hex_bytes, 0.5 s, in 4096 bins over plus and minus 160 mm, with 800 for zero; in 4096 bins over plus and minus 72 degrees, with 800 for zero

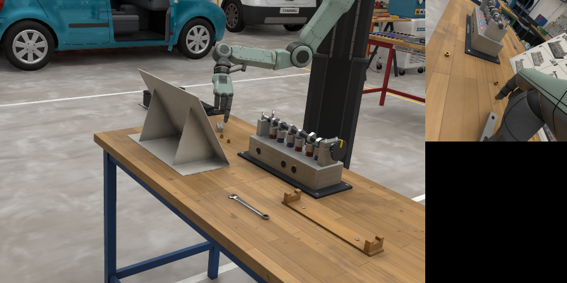R 93 619 1992, 1 100 0, 5 0 -100, 64, tips 19 0 149, 19 113 150, 8 53 90, -13 48 79. Base. Camera 1549, 2 35 94, 100 -7 0

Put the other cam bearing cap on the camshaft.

7567CDA2B80080080071C800800800800800800800800800800800800800800800
